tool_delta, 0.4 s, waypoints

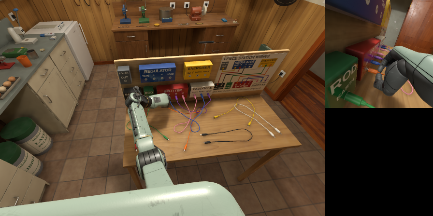R 10 692 666, 22 87 45, 95 -29 11, 0, tips 22 43 129, 25 64 131, 8 52 82, -13 48 73. Base. Head 83 48. Camera 792, 0 74 67, 100 0 0

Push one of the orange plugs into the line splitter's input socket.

R506499502500500500501t502511495i502491494m500501494r500502496 B500500500
